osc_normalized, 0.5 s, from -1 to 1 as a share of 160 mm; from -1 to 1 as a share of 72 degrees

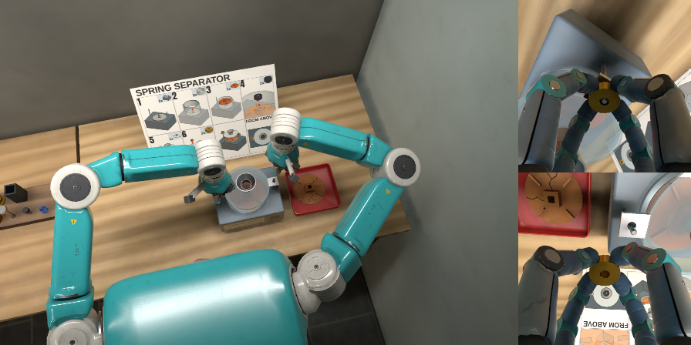R 384 -266 197, 1 0 -100, 66 75 0, 20, tips 0 -16 122, 16 0 123, 0 17 123, -17 0 123. L 360 -79 162, 0 0 -100, 19 98 0, 20, tips 0 16 123, 16 0 122, 0 -17 122, -17 0 122. Base. Camera -77 -110 1246, 39 -8 -92, -21 -98 -1

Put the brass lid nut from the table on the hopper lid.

[-0.124, 0.146, 0.006, -0.001, 0.000, 0.010, 0.91, 0.000, 0.000, 0.000, 0.000, 0.000, 0.000, 0.000, 0.000, 0.000, 0.000, 0.000, 0.000, 0.000, 0.000, 0.000, 0.000, 0.000, 0.000, 0.92, 0.000, 0.000, 0.000, 0.000, 0.000, 0.000, 0.000, 0.000, 0.000, 0.000, 0.000, 0.000, 0.000, 0.000, 0.000]
